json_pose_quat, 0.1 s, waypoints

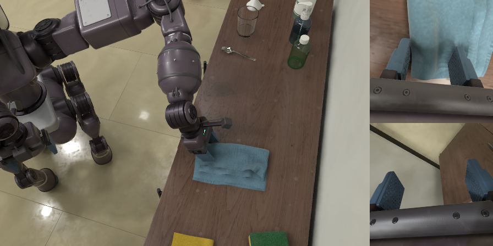R 587 75 956, 0 0 -100, 0 100 0, 94. L 740 526 822, 36 33 -87, 73 -68 5, 58. Camera 1108 295 1691, -48 20 -85, 47 88 -5
{"right": {"position": [0.587, 0.075, 0.956], "rotation": [0.001, 0.001, 1.000, 0.001], "gripper": 0.094}, "left": {"position": [0.740, 0.526, 0.822], "rotation": [0.079, -0.886, -0.391, -0.238], "gripper": 0.058}}

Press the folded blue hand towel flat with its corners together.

{"left": {"position": [0.744, 0.523, 0.819], "rotation": [0.081, -0.886, -0.390, -0.237], "gripper": 0.043}}
